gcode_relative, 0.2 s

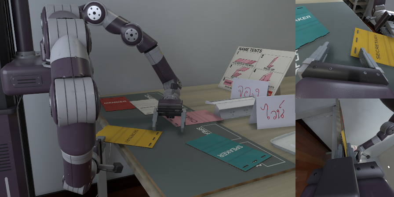R 154 -143 15, 42 91 1, 0 -1 100, 16. L 408 -136 34, -41 -75 -52, -87 49 -3, 94. Base. Camera 29 -977 400, 32 91 -27, 94 -33 0

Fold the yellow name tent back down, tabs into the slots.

T1 G91 G1 X6.4 Y13.1 Z-2.1
T2 G91 G1 X0.4 Y0.0 Z-2.5
